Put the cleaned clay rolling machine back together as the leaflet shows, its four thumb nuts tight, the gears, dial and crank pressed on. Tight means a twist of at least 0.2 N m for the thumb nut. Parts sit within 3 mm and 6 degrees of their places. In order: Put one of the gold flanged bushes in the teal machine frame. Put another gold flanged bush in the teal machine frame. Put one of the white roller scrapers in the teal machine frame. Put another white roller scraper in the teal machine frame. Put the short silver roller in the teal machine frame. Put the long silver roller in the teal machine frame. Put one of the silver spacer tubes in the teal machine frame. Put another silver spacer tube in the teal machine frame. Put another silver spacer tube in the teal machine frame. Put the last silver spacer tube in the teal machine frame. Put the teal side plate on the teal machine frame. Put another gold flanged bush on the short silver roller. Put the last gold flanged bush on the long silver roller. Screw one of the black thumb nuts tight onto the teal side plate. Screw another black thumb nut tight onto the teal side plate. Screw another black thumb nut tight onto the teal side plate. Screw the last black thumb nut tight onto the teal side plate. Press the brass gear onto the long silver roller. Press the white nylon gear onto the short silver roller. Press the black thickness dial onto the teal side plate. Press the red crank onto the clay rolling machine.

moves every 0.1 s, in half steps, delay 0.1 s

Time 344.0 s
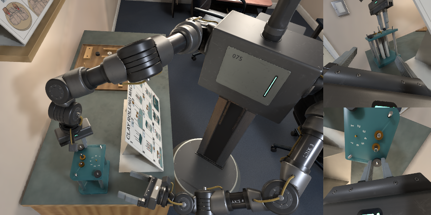C550 R435689353500600500410499456024e491592367 L479699324405500530526550583110e602670305

R500500500500584500500e501504498
R500500500500584500500
R500500500500582500500e501504498
R500500500500580500500
R500500500500562500500
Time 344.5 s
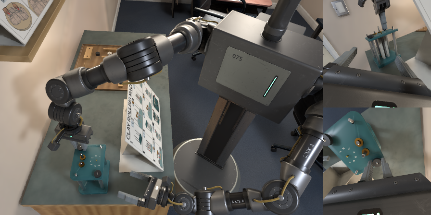C550 R435689353500600500404500527024e491593367 L479699324405500530526550583110e603670305

R500500500500542500500e501502498
R500500500500520500500
hold
hold
hold
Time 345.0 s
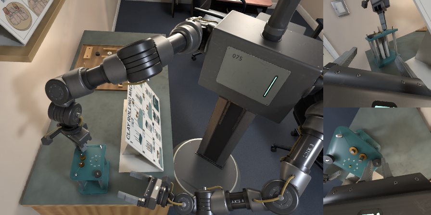C550 R435689353500600500417500556024e491593366 L479699324405500530526550583110e602670305

hold
hold
R500502500
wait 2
R500502500500520500500
R500502500500540500500e502500501
R500502500500550500500
R500502500500550500500
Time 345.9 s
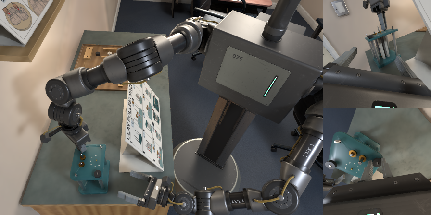C550 R435689353500600500428500570024e491593367 L479699324405500531526550583110e602670305

R500502500500550500500e501500498
R500502500500548500500e502510495
R500502500500532500500
hold
hold
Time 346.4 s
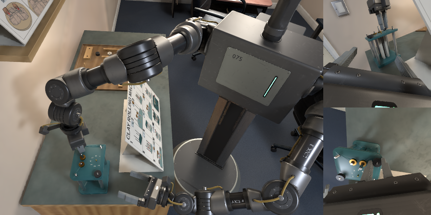C550 R435689353500600500456500590024e491593366 L479699324405500530526550583110e603670305

hold
R500502500500522500500
R500502500500540500500
R500502500500550500500e501502498
R500502500500550500500
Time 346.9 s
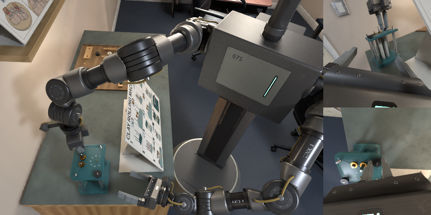C550 R435689353500600500473500596025e491592367 L479699324405500530526550583110e603670305

R500502500500550500500
R500502500500548500500e500500500
R500500500500530500500
R500500500500512500500
hold
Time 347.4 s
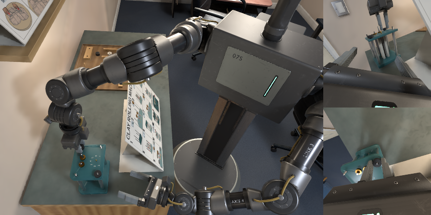C550 R435689353500600500507500600024e491593366 L479699324405500530526550583110e602670305

hold
R500500500500520500500
R500500500500540500500e500502500
R500500500500550500500
R500500500500550500500e500502500
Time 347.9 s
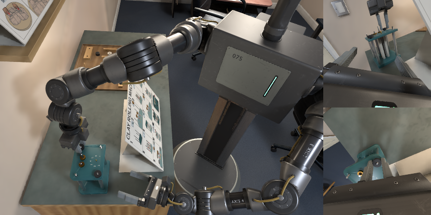C550 R435689353500600500524500597025e491592367 L479699324405500531526550583110e602670305

R500500500500550500500
R500500500500548500500e502506496
R500500500500532500500
hold
hold
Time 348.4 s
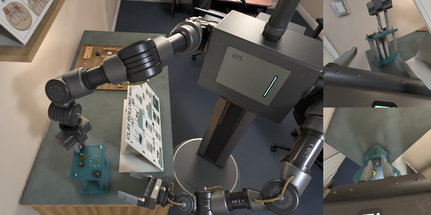C550 R435689353500600500556500583025e491593366 L479699324405500530526550583110e602670305

hold
R500500500500520500500
R500500500500540500500
R500500500500550500500e500500500
R500500500500548500500
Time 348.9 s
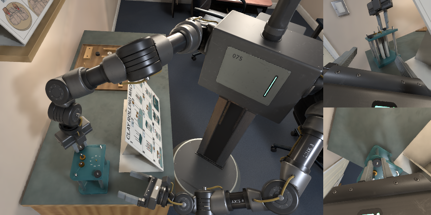C550 R435689353500600500570500571025e491592367 L479699324405500531526550583110e602670305

R500500500500550500500
R501500498498548499500
R501500498500532500500
R500500500500514500500
hold
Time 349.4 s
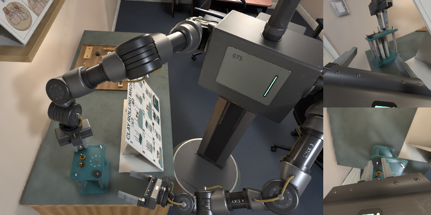C550 R435689353500600500590500543025e490591367 L479699324405500530526550583110e602670305

hold
R500500500500520500500
R500500500500540500500
R500500500500548500500
R500500500500548500500
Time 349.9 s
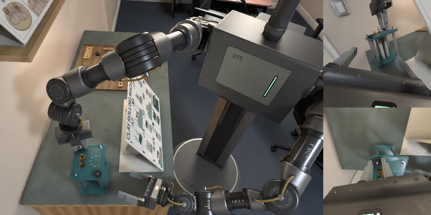C550 R435689353500600500596500527024e490590368 L479699324405500530526550583110e602670305

R500500500500550500500
R500500500500548500500
R500500500500532500500
hold
hold
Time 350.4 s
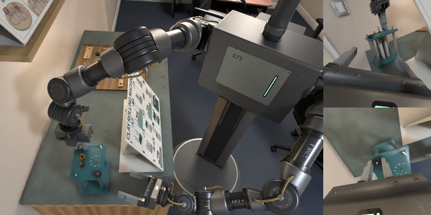C550 R435690353500600500600500493025e489588370 L479699324405500530526550583110e602670305

R500500500500502500515
R500500500500502500507
hold
hold
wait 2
R502492501
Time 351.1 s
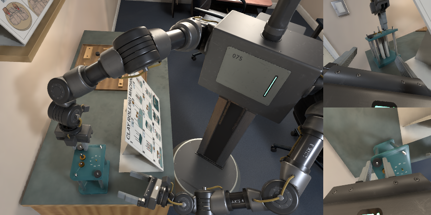C550 R435690353500600500600500492032e489588370 L479699324405500530526550583110e602670305

R502480501
R502462501
R500448504500498500504
R504448521500488500500
R507460544500476500500
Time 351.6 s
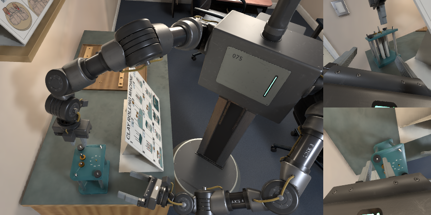C550 R435681353500600500600500493032e490583371 L479699324405500530526550583110e602670305

R509478559500468500500
R507494564500464500500
R510504568500464500500
R510506568500464500500
R509504569502464501503
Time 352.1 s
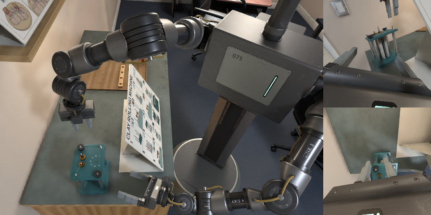C550 R438678369500600499598500522036e493579371 L479699324405500531526550583110e602670305

R509504569502462501500
R509504569501462498500
R509504569501464498497
R509504569500464500500
R509504569500462500500
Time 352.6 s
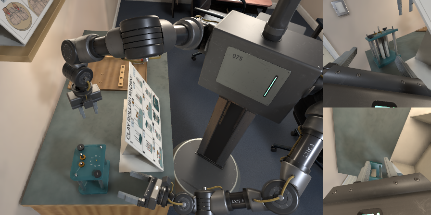C550 R440679387500600500585500553039e492579371 L479699324405500531526550583110e602670305

R509502569502462501500
R509504569502464501500
R509504569500464500500
R507504573500464500500
R508504576500464500500
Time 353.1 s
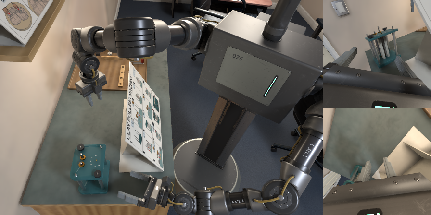C550 R442680405500600500563501577036e487581374 L479699324405500531526550583110e602670305

R511508579501464498504
R509510583503462499500
R509510585502462501500
R508512591500462500500
R509514594500464500500
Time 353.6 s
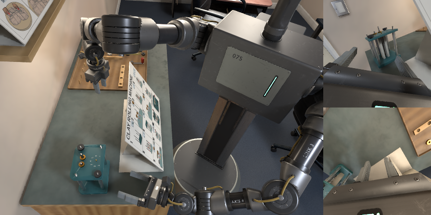C550 R444682426500600500534500594040e478584381 L479699324405500531526550583110e602670305

R509514598500464500500
R509514598500462500500
R511512599500462500503
R509512598502464501500
R509512598502464501500e456512581
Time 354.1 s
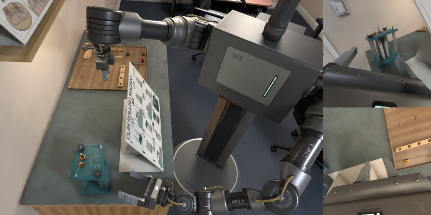C550 R446686451500600499502501600042e463588398 L479699324405500530526550583110e602670305

R510512596500462500494
R511512599500462500500
R511514599500462500500
R511514599502464501500
R509514598502464501500
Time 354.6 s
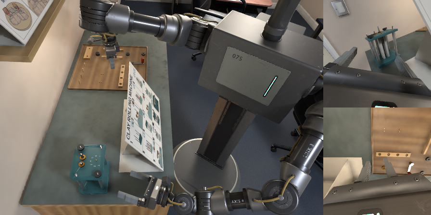C550 R448689476500600500469500595037e452592420 L479699324405500530526550583110e602670305

R509512598500464500500
R509514598500462500500
R511514599500464500500
R511516599500464500500
R514520598502468501500
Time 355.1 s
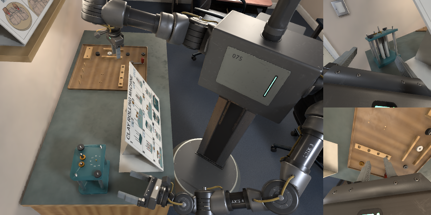C550 R451693502500600500440501580037e448598444 L479699324405500531526550583110e602670305

R516526597502470501500
R516530592499472502500
R517536591499474502500
R520540589502478501500
R520542588502480501500
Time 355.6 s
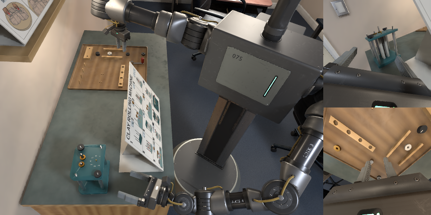C550 R454701526500600499422500562037e450606469 L479699324405500531526550583110e602670305

R520544588502482501500
R520548583502482501500
R516560568500486500500
R511574549500490500500
R504574526501494503500
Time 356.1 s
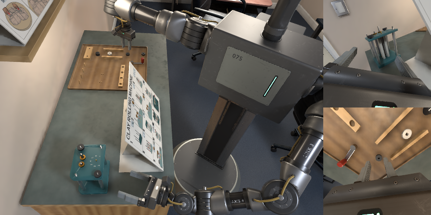C550 R459714546500600499413501550037e458616490 L479699324405500531526550583110e602670305

R499560506
R499540497502500501500
R502524496
R501510498
R500502500
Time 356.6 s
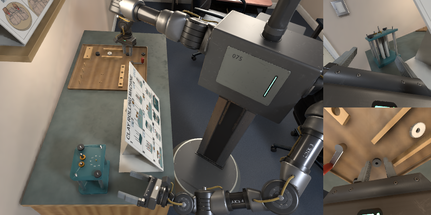C550 R459727548500600500412500548037e463620498 L479699324405500530526550583110e602670305

hold
hold
R500500500500508500495
R501500498500518500500
R503500499500522500500
R500500500500520500500
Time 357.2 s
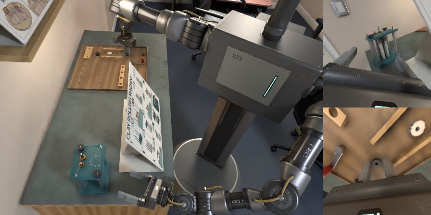C550 R459727548500600500415500553032e463620498 L479699324405500530526550583110e602670305

R500500500500512500500
R500498500500506500500
hold
R500500500500500500468
hold
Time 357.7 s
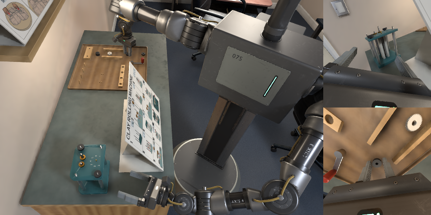C550 R459727548500600500421500562032e463620498 L479699324405500530526550583110e602670305

hold
hold
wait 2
R500492500
R500484500
R500468500500494500500
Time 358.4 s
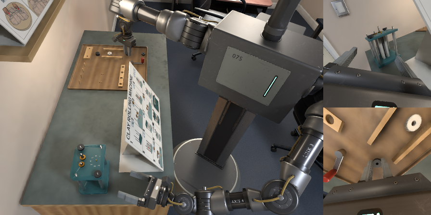C550 R459726548500600500421500561024e463620498 L479699324405500530526550583110e602670305

R501452498500488500500
R502434495500478500500
R499424488500468500500
R494426469498462499500
R489440449498460499500
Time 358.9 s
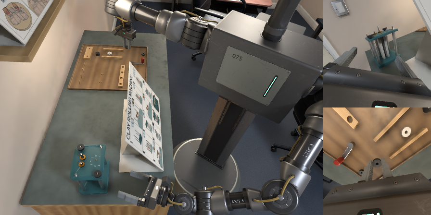C550 R459711547500600501411499546024e459616492 L479699324405500530526550583110e602670305

R484456432498460499500
R481468424500460500500e471464428
R480474417500460500500
R482474418500462500500
R483476420499462497500e483464425
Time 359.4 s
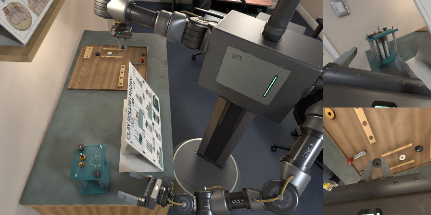C550 R455701528499600500401499512024e451609474 L479699324405500530526550583110e602670305

R480476421499460497500
R480476421498460499500
R481476419500462500500e492474420
R479476419500462500500
R479476419500462500500
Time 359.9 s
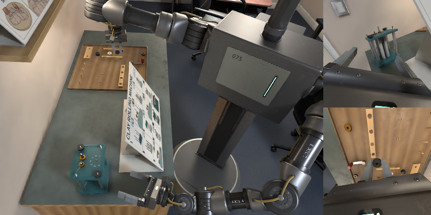C550 R449695507499600500403499477024e448601454 L479699324405500530526550583110e603670305

R481478419500462500500
R482478418498460499500e508472423
R483480418498460499500e515460430
R488480418500460500500
R493482416500462500500
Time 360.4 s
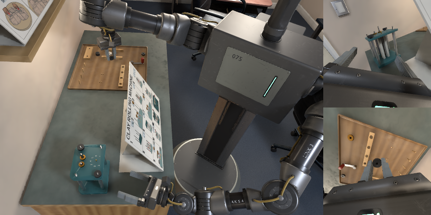C550 R445690486499600500417499444024e449594434 L479699324405500531526550583110e602670305

R494484414500462500500
R494488414500462500500
R496488415500460500500
R500490417500460500500e530488426
R502490416500460500500
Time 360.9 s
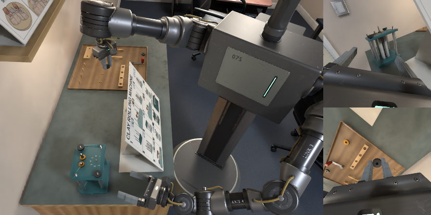C550 R443686464499600500441500419024e455591412 L479699324405500530526550583110e603670305

R503492414500462500500
R503492414500462500500
R506492413499462497500
R505492415498462499500
R505492415500460500500
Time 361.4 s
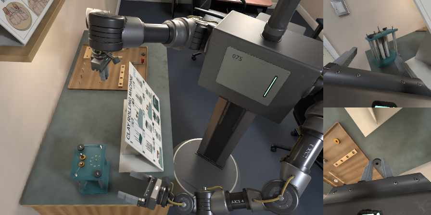C550 R444684442500600500472500404024e465590393 L479699324405500530526550583110e603670305

R505492415500460500500
R505492415500460500500
R503492414500462500500
R505494415500462500500e553494454
R506494413498462499500
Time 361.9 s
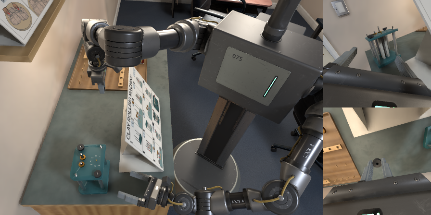C550 R445682420500600500507500400024e479590377 L479699324405500530526550583110e603670305

R504492412498460499500
R504492412500460500500
R506492413499462502500
R507494414499462502500
R509496414500460500500e547494477
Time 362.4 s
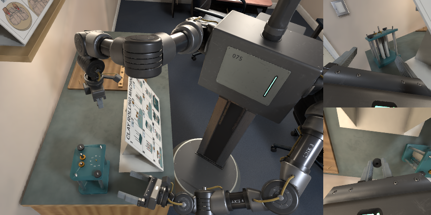C550 R447680397500600500541500409024e493589366 L479699324405500530526550583110e602670305

R509498414500460500500e541480487
R511498415498462499500
R513500416498462499500
R515502417500462500500
R516502415499462502500
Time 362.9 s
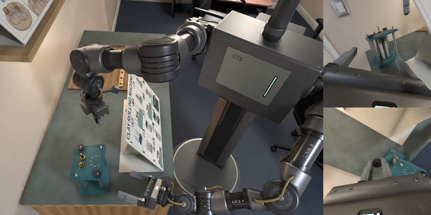C550 R450680376500600500570500428024e504588361 L479699324405500530526550583110e603670305

R518504414499470502500
R518504419500482500500e525504489
R514510434498492499500
R508518453
R503522477
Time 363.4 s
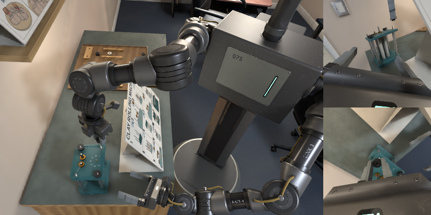C550 R454682356500600500582500443024e511590358 L479699324405500530526550583110e603670305

R501516494
R500510500
hold
hold
R499498502502500501500
hold
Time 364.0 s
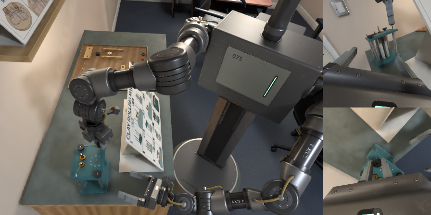C550 R454685354500600499582500443024e511593357 L479699324405500530526550583110e603670305

hold
R502502501
hold
R499504502
R499506502
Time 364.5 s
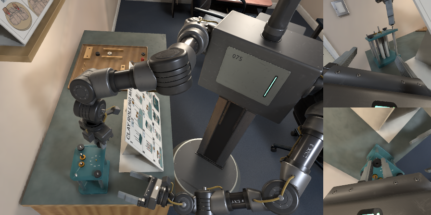C550 R454685354500600500582500443024e511593357 L479699324405500530526550583110e603670305

R500508500
R500508500
R500508500
R500508500
R500508500
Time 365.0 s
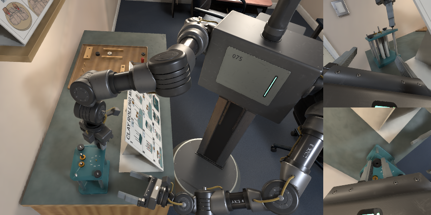C550 R454687354500600500582500443024e511594356 L479699324405500530526550583110e603670305

R500508500
R500506500
R500504500
hold
hold
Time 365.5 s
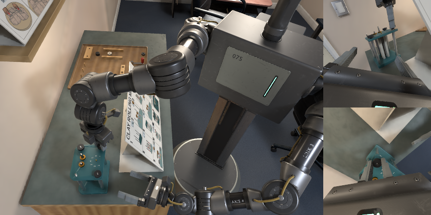C550 R454689354500600500582500443024e511595356 L479699324405500530526550583110e603670305

R500502500500514500500
R500502500500534500500
R500502500500566500500e495484507
R499502502500594500500
R499504502500608500500
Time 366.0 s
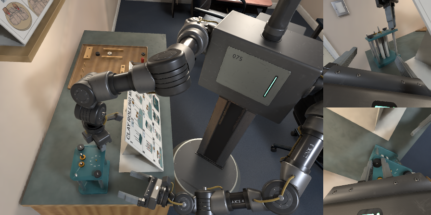C550 R454689354500600500560500420024e510594357 L479699324405500531526550583110e603670305

R499504502500610500500e492478509
R500504500500610500500
R499504502498612499500
R499504502498608499500
R499502502500608500500e490478513
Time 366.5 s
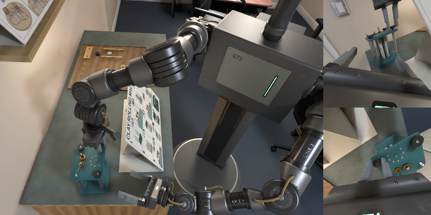C550 R454689354500600500466500406024e508589359 L479699324405500530526550583110e603670305

R499502502500610500500
R499502502500612500500
R499502502500610500500
R499502502500610500500e495492507
R499502502500610500500
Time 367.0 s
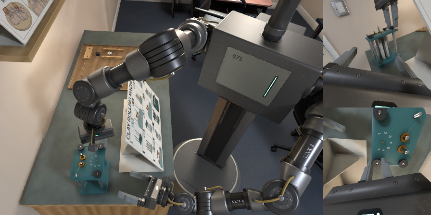C550 R454689354500600500403500476024e505583362 L479699324405500530526550583110e603670305

R501502503500610500500e500500500
R501502503500610500500
R501502503500610500500e502504496
R501502503500612500500
R501502503500610500500e502506496
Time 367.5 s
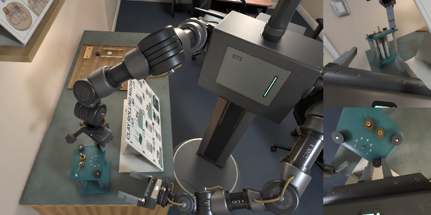C550 R454689354499600500426500567024e505582363 L479699324405500530526550583110e603670305

R501502503500610500500
R501502503500610500500e502506496
R502500501500610500500
R502500501500610500500e502504496
R502502501498610499500e498502499
